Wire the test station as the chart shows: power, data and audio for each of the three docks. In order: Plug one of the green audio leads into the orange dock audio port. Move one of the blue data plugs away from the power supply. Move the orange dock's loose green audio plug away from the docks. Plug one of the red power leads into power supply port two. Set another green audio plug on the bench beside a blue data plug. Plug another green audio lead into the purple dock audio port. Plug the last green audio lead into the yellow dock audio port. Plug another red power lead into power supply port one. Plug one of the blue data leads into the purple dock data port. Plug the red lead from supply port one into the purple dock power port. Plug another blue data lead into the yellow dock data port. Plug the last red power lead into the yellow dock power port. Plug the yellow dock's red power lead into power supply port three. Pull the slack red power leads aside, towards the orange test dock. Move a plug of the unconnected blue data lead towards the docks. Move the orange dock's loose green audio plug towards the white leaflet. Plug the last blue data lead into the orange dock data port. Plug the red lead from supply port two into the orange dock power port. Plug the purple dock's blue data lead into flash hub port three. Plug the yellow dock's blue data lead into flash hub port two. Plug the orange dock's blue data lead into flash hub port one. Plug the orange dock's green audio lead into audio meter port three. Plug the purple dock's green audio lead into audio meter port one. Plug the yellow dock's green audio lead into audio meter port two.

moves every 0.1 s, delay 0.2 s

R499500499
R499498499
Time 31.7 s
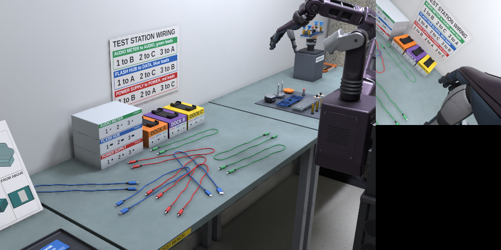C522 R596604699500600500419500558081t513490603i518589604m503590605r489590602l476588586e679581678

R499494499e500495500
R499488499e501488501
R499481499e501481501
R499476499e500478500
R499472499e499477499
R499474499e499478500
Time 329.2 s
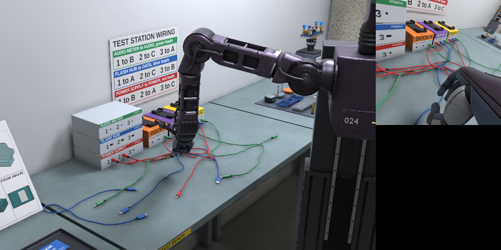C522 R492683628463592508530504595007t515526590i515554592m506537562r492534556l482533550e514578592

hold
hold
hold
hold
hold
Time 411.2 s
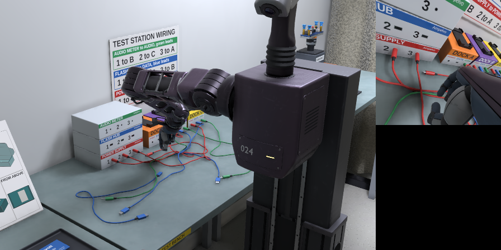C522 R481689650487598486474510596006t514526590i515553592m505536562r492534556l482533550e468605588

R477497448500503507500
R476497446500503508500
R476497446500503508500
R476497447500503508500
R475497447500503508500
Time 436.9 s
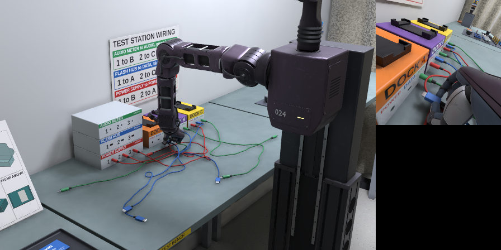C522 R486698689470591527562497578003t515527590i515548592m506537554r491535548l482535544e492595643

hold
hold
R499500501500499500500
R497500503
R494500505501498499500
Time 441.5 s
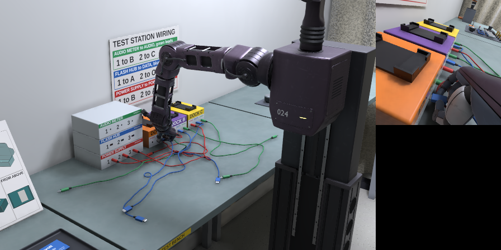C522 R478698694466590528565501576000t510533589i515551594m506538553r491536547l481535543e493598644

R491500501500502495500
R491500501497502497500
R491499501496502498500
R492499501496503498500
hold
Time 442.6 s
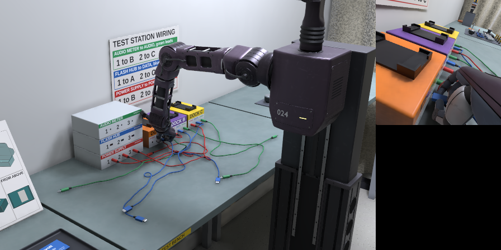C522 R478698694467590529564499577000t511534589i514553594m506538553r491536547l481535543e493599644

R491499501499502495500
R491500502501502493500
R491500502503503492500
hold
R491500502500503495500
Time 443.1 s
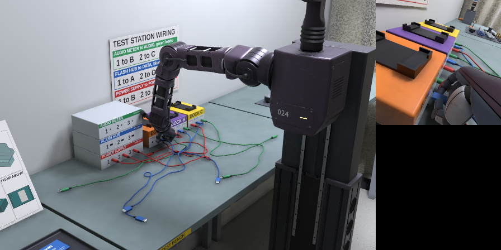C522 R478698694467590528564499577000t512534589i514553594m506538553r491536547l481535543e493599644

R490500502498503497500
R490499502496503498500
hold
hold
hold
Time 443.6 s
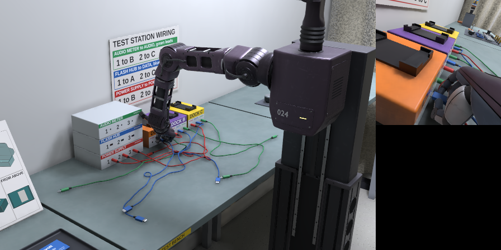C522 R477698694468590530564498577000t513534589i514553594m506538553r491536547l481535543e493600644

R493499502t504516489i506472481
R495499501497502498500t504513492i506475485l500500499
R499499500497501497500t504511494i505477487
R504499498498499496500t504510494i505478488
R509500496499498496500t503509495i504480489
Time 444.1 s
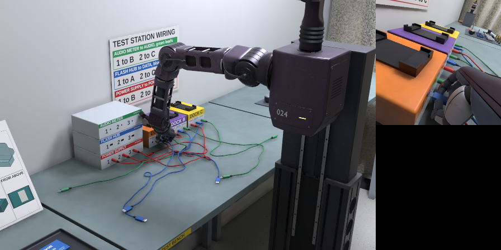C522 R477698694468590529564498577000t513533589i514552594m506538553r491536547l481535543e493599644

R512500493499498497500i504482490
R515499491500498498500t501511494i503484491
R515498491500498499500t501510495i503487493
R513499492t501507497i502491495
R509499494500499500500t501506498i502492496l501500501
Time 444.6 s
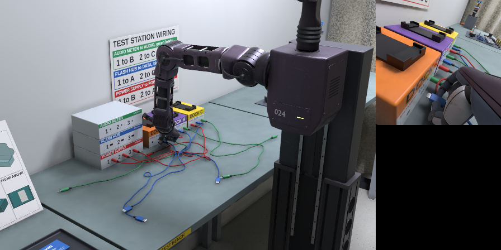C522 R482699692470591528561496579002t514529591i515548594m506538553r491536547l481535542e492597644

Rm500499501r500500501
hold
Rr500500501
hold
hold
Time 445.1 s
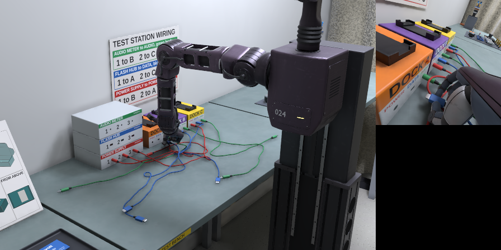C522 R485699690470591527560496580002t514528591i516548594m506537553r491536548l482535543e492596644

R500499500500501501500
R498500500500501502500
R497500502500501503500
R496500502500501504500
R496500502
R497500501500501502500
Rm500500501r500499501l500500501
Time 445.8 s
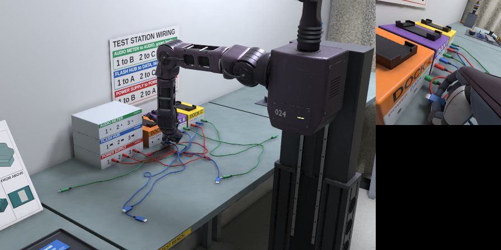C522 R484699691467590528561498579002t514528591i516548594m506537553r491536548l482535543e492597644

hold
hold
R499499501500501501500
R497499503
R495499504499501501500
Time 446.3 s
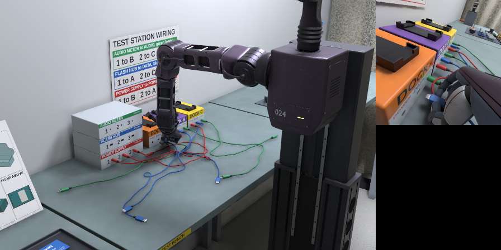C522 R483699692466590528562499578002t514528591i516548594m506537554r492535549l482535544e492597644

R494499504
R494499504
R495499503
R496499502
R497499502
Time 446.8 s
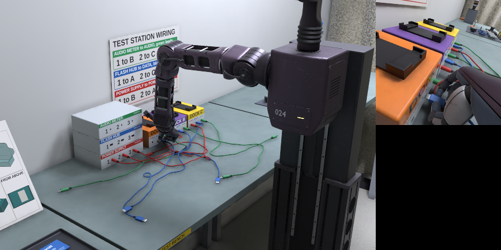C522 R480699694465590527563501578002t514528591i516548594m506537554r492535549l482535544e493597644

R497499501500500500500t502507497i501491495r500501499
Rt502508497i501490494m500500499l500500499
Rt502509496i501489493
R498500500i501488493r500500499
Rt503510495i502487492
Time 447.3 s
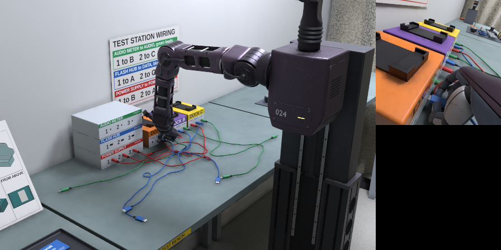C522 R479698695465590527563501577001t513529591i516548594m506537554r492536548l481535544e493598644

R498499500t504516492i503482488
R496499500t505523485i504476480l501500500
R495499500499501501500t506524484i506475478
R493499500
R491498501499501501500t507524484
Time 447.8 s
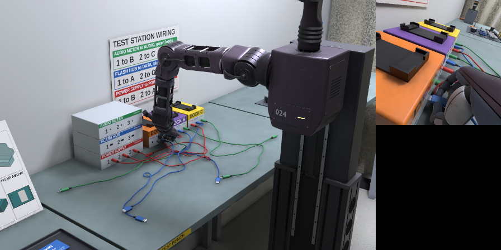C522 R479699695465590527564501577001t512530590i515548594m506537553r492536547l482535543e493598644

R490498501500501501500
R490498502500501501500
R489498502499501501500
hold
R490497502
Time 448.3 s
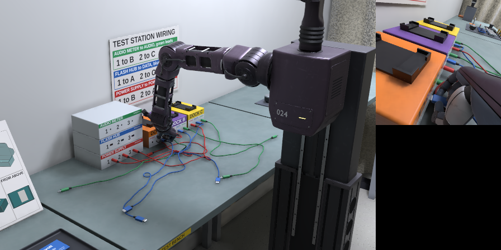C522 R478699695464589527565503576000t510531589i515549594m506537553r492536547l482535543e493599644

hold
hold
hold
R491497501497501500500
R491496500496501501500
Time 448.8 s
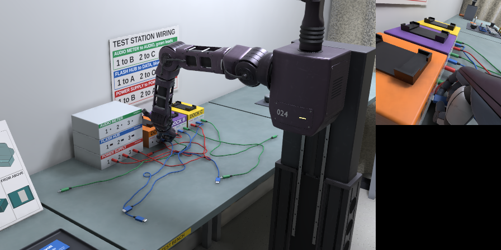C522 R477699695463589527565504576000t509532589i515550594m506537553r492536547l482535543e493599644

R491496500
R491497500
R491497500503500497500
R491498501506500494500
hold
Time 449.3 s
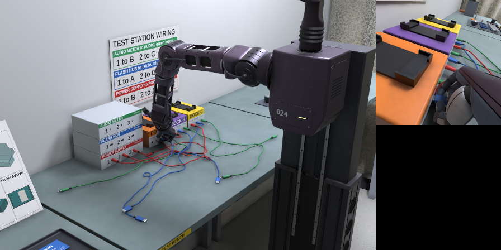C522 R477698695462589524566508575000t509533589i515551594m506537553r492536547l482535543e493598644

R490498501505499494500
R490498501504500495500
R490498501502500497500
hold
hold
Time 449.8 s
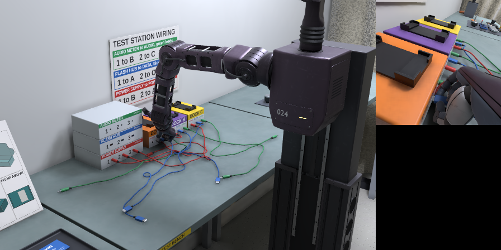C522 R477698695462589525566507575000t509532589i515550594m506537553r492536547l482535543e493598644

hold
R490497500500500498500
R490497500499500499500
hold
hold
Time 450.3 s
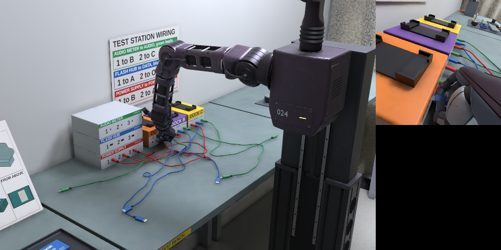C522 R477698695461589524565508575000t509533589i515551594m506537553r492536547l482535543e493598644

R491498501504500496500
R491498501507499494500
R490498501507499493500
hold
R490498501505499495500
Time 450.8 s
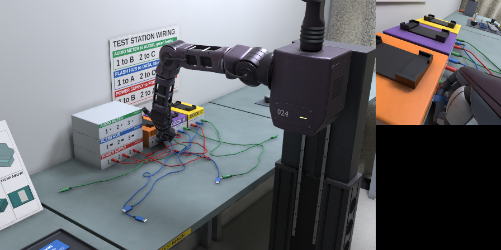C522 R477698696462589525566508575000t509532589i515550594m506537553r492536547l482535543e493598644

R490498501503499496500
hold
hold
hold
R491498500t508518488i506475481m500501499r500501499
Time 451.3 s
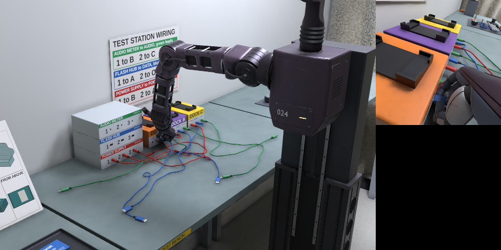C522 R477698696461589524566508575000t509532589i515550594m506537553r492536547l482535543e493598644

R494498499t508515491i505478485
R497498498t507513493i504480487
R501499496t507511494i504481489
R502499496t506510494i503482489
R503499495t505510495i503483490
Rt504510495i502485491
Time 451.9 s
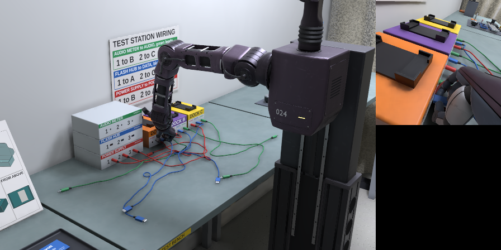C522 R477698695462589524566507575000t510531590i515550594m506538553r492537547l482535543e492597644

Ri502485491
Rt503510495
R501499497
Ri503486492
Rt503510495i503487492
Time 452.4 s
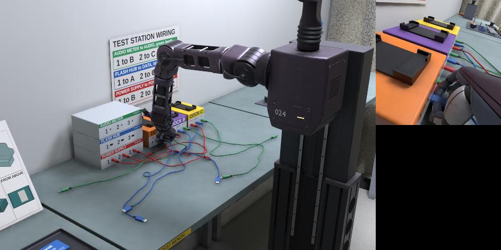C522 R478698695463589526565505576001t513530591i515549594m506538552r492537547l482535543e492597644

Rt502507497i502491494m500499502r500499501l500500501
Rt502501498i501499496m500499505r500498505l500499503
Rt501496499i500505497m500499508r500497506l500499504
Rt501496500i500505498m499500506r500498506
Rt500496500i499505499m499500505
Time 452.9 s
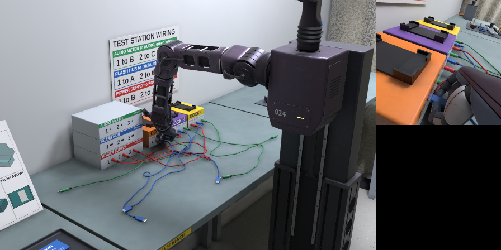C522 R478698695464589526565504576002t514529591i515548594m506538554r492536547l482535543e493597644

Rt500498500i499502500r500500503l500500501
Rl500500501
R501499499i500500501l500500501
Rt500501501l501499502
hold
Rl500500501
Rl500500501
